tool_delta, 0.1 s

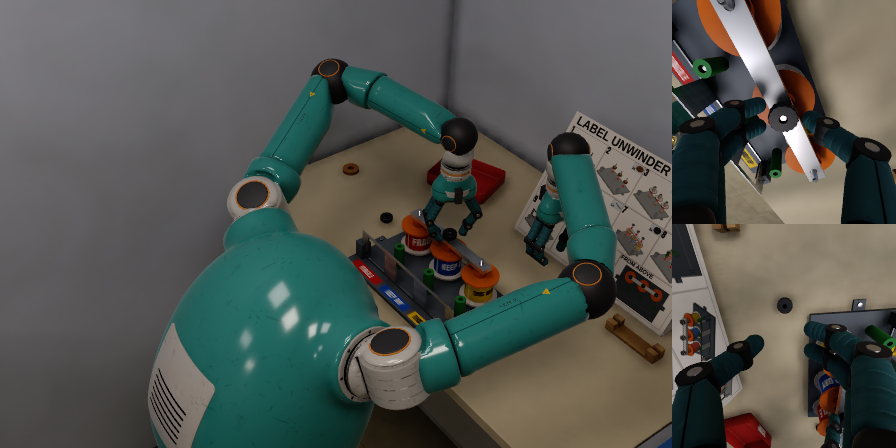R 400 1101 1278, 0 100 1, -84 1 -54, 38, tips 0 -28 145, 12 27 147, -12 27 146. L 215 1127 1377, 0 100 1, 99 0 12, 34, tips 0 27 145, 12 -25 147, -12 -25 146. Base. Camera 2104, -1 63 78, 100 2 0

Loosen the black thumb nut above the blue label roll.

R500500500500500500499t500500500i500500500m500499500 L500500500500500558501t500499500i500500500m500500500 B500500500
